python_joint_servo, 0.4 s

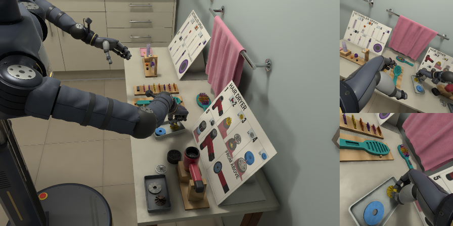R joints 67 11 -101 68 44 -39 48, 599 44 34, 0 0 -100, 84 54 0, 0, tips 15 35 124, 16 57 125, 7 43 69, -10 40 61, -21 40 55. L joints 75 106 -110 134 -33 -8 173, 400 303 253, 35 -76 -54, -91 -41 0, 88, tips 15 5 124, 21 -98 126, 4 -98 125, -13 -99 122, -28 -99 105. Torso joints 744. Base. Camera 229 -886 909, 27 73 -63, 95 -30 6
right.servo_j([1.167, 0.190, -1.765, 1.185, 0.771, -0.673, 0.845])
right.gripper.move(0.000)
right.move_thumb(0.015, 0.035, 0.124)
right.move_index(0.016, 0.057, 0.125)
right.move_middle(0.007, 0.043, 0.069)
right.move_ring(-0.010, 0.040, 0.061)
right.move_little(-0.021, 0.040, 0.055)
left.servo_j([1.304, 1.856, -1.926, 2.340, -0.578, -0.142, 3.020])
left.gripper.move(0.088)
left.move_thumb(0.015, 0.005, 0.124)
left.move_index(0.021, -0.098, 0.126)
left.move_middle(0.004, -0.098, 0.125)
left.move_ring(-0.013, -0.099, 0.122)
left.move_little(-0.028, -0.099, 0.105)
torso.move(0.744)
base.move(0.000, 0.000, 0.000)

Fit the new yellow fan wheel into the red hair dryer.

right.servo_j([1.276, 0.330, -1.742, 1.406, 0.838, -0.773, 0.852])
right.move_thumb(0.016, 0.046, 0.120)
right.move_index(0.018, 0.047, 0.121)
right.move_middle(0.007, 0.043, 0.065)
right.move_ring(-0.010, 0.041, 0.058)
right.move_little(-0.021, 0.040, 0.053)
left.servo_j([1.298, 1.856, -1.919, 2.342, -0.574, -0.144, 3.017])
left.gripper.move(0.089)
left.move_index(0.021, -0.099, 0.125)
left.move_little(-0.027, -0.099, 0.105)
